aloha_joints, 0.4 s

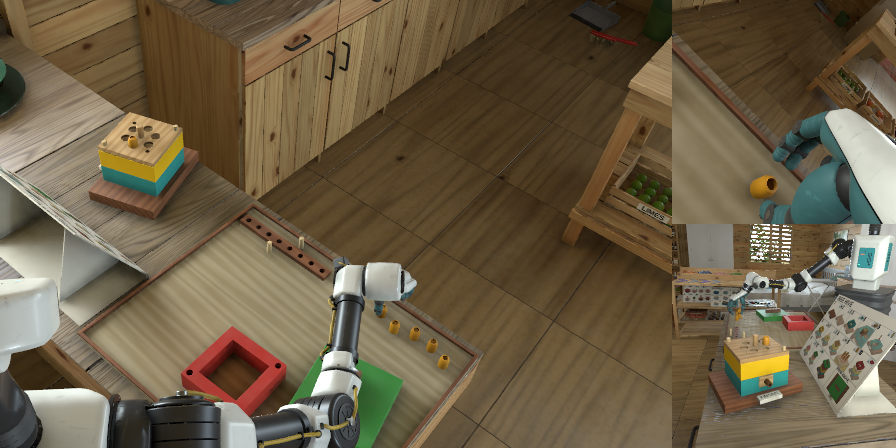R joints 23 40 70 24 -62 21, 509 -587 62, 0 0 -100, 85 -53 0, 38, tips 15 21 125, 24 73 125, 7 74 125, -10 40 66, -21 39 59. Torso joints 459. Base. Camera -399 -254 1288, 68 -15 -72, -11 -99 10
[0.399, 0.701, 1.213, 0.417, -1.080, 0.372, 0.39, 0.015, 0.021, 0.125, 0.024, 0.073, 0.125, 0.007, 0.074, 0.125, -0.010, 0.040, 0.066, -0.021, 0.039, 0.059, 0.459, 0.000, 0.000, 0.000]

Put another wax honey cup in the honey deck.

[0.404, 0.671, 1.145, 0.395, -1.015, 0.353, 0.39, 0.015, 0.020, 0.125, 0.023, 0.073, 0.125, 0.007, 0.074, 0.125, -0.010, 0.040, 0.066, -0.021, 0.039, 0.059, 0.459, 0.000, 0.000, 0.000]
